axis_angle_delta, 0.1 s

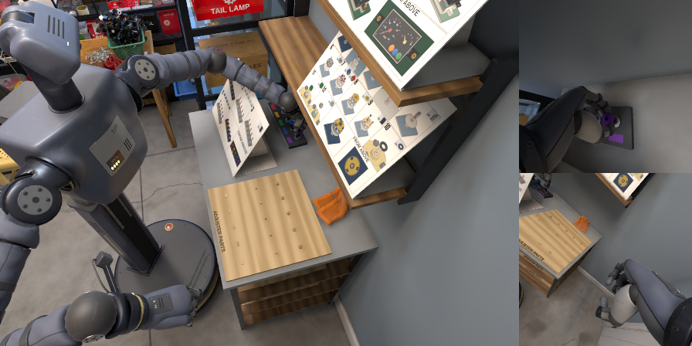R 441 -300 352, 0 0 -100, 76 65 0, 11, tips 17 28 107, 17 66 108, 6 43 74, -10 40 66, -21 39 60. L 516 561 66, -6 -13 -99, -38 -91 14, 19, tips 16 -31 123, 24 -65 125, 6 -65 125, -10 -41 63, -21 -39 57. Base. Camera 661 -401 1082, -19 55 -81, 95 31 -1

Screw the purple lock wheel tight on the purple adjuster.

right position: 0.0 0.0 0.0; gripper: 1.2; thumb: 0.0 0.0 0.0; index: 0.0 0.0 0.0; middle: 0.0 0.0 -0.1; ring: 0.0 0.0 0.0; little: 0.0 0.0 -0.1
left position: 0.0 -0.1 0.1; rotation: 0.00 0.00 -1.00 26.5; gripper: 0.3; thumb: 0.0 -2.0 -0.7; index: -0.1 0.9 -0.3; middle: 0.0 1.0 -0.4; ring: 0.0 0.0 -0.2; little: 0.1 -0.1 -0.2
base: 0.0 0.0 0.0
